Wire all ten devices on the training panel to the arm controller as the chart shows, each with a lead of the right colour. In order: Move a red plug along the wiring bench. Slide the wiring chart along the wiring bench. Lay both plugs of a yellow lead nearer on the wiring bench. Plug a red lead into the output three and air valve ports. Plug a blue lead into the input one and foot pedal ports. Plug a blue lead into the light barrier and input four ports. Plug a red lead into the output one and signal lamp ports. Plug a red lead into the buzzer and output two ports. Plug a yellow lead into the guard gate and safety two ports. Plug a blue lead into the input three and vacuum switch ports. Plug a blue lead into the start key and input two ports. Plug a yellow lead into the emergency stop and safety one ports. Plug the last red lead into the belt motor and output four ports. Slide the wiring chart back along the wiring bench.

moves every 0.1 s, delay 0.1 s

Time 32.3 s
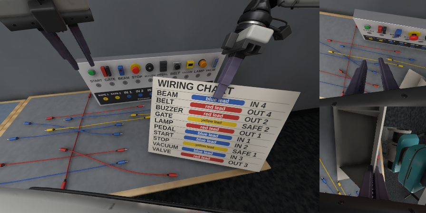C549 R545560314470585456482450415003e601499278 L445540328482592534588500548030e390487272 E506550

R528499496499517500500
R527499496499518500500
R526499496499518500500
R525499495499518500500
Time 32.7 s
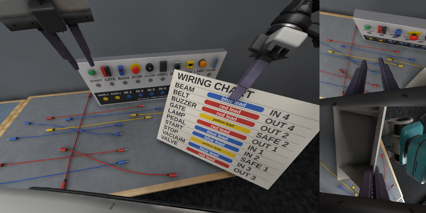C549 R558560313460585466459450424003e613500266 L445540328482592534588500548030e390487272 E506550

R524499494500517500500e525511470
R524499493500517500500
R523499494499518501500
R521499493498518501500e519518471
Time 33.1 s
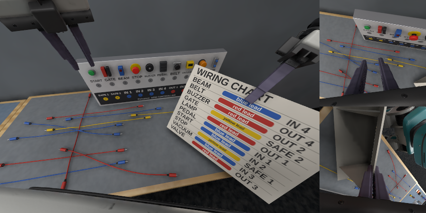C549 R568560310452585479440450437003e624505254 L445540328482592534588500548030e390487272 E506550

R521499493499518500500
R520500493499517500500
R518499493500517501500
R517499492500518501500
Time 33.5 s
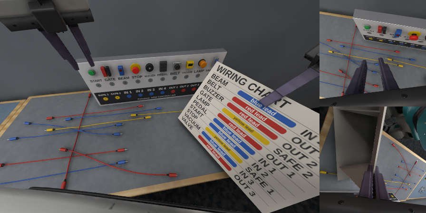C549 R578560308448585492425450457003e631512241 L445540328482592534588500548030e390487272 E506550

R517499491499518501500
R516499491499517501500
R515499492499517501500
R513499491500518501500
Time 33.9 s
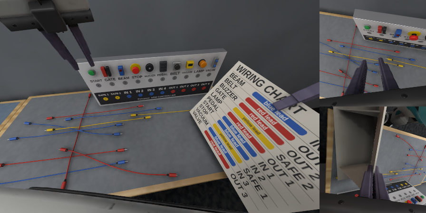C549 R585560304447585507416450479003e636520228 L445540328482592534588500548030e390487272 E506549

R512499491500518500500
R512499491499518500500
R511499490499517501500
R509499490500517501500
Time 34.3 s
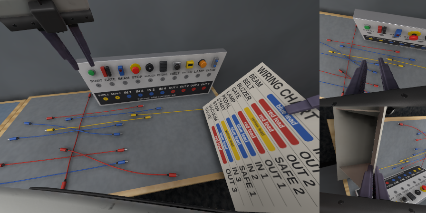C549 R591560300452585521413450504003e637530218 L445540328482592534588500548030e390487272 E506549

R508499490500518501500
R507499490500518501500
R506499490500517501500e496523486
R505500491499517501500e496522488
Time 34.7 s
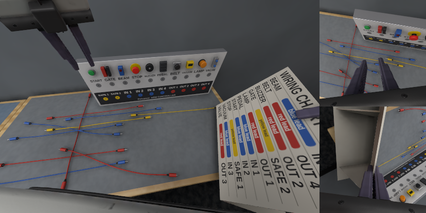C549 R595560296460585534418450528003e636540209 L445540328482592534588500548030e390487272 E506549

R504500491499517501500
R503502492500514501500
R503505494500510501500
R502508496500505501500
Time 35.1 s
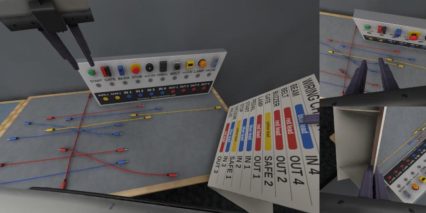C549 R597561292470585544429450549003e633549204 L445540328482592534588500548030e390487272 E506550

R500511498500502500500
R499512499
R500510500
R500506500500500501500
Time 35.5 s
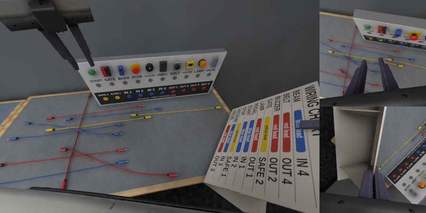C549 R597566291472585545430450551003e632552202 L445540328482592534588500548030e390487272 E506550

hold
hold
R499500500500500500527
hold
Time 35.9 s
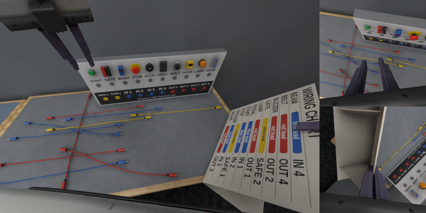C549 R597567291471585545430449551003e631552201 L445540328482592534588500548030e390487272 E506549

hold
hold
hold
hold
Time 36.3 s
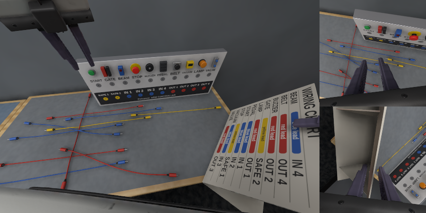C549 R597567291472585545430450551030e631552201 L445540328482592534588500548030e390487272 E506549

R501497499
R505485492499496500500e502497507
R509472485497492499500e506487509
R509466485495488499500e509475513
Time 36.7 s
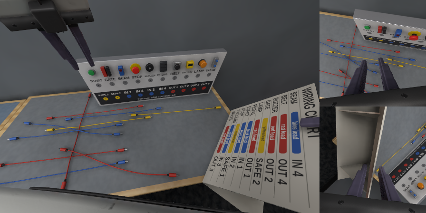C549 R599561288470586542427451548030e633550203 L445540328482592534588500548030e390487272 E506549

R505467489494485499500
R496477501494483498500
R487489512494482497500
R482496518493482496500
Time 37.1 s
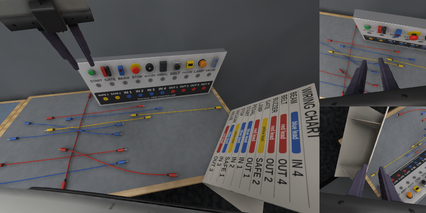C549 R599551287464589528417456535030e636540209 L445540328482592534588500548030e390487272 E506549

R482498520494483496500
R481498521495483497500
R481498520495483497500
R482499520494483497500e490464536
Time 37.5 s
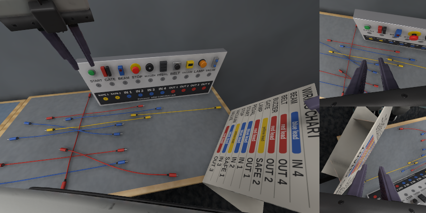C549 R591550296464593509408463515030e636523223 L445540328482592534588500548030e390487272 E506549

R483499520495483497492
R484500520496483496500
R484502520495482496500
R486504521495482496500
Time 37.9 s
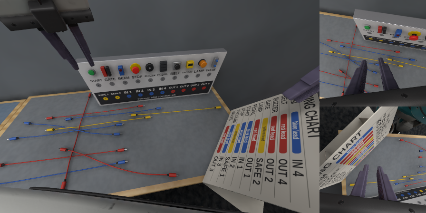C549 R583550304469595492405469493022e631509240 L445540328482592534588500548030e390487272 E506550

R487506521496483495500 L500502501500499500489
R489509521497483495500 L503509502500496500500
R491511522497483495500 L506519504501491501500
R493513522497483494500 L508528506502487502500
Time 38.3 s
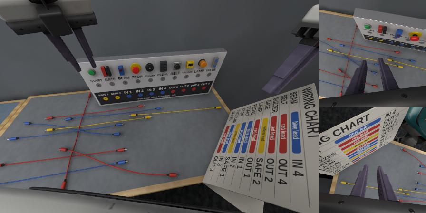C549 R578553314480596479408474470022e621502258 L446542329480592534586500552026e391486273 E506549

R494515522498483494500 L510533507502484502500
R496518522499482494500 L511535507502483501500e526497521
R498520523499482493500 L510535508502483501500e528499521
R500523523499483493500 L510535508502483502500
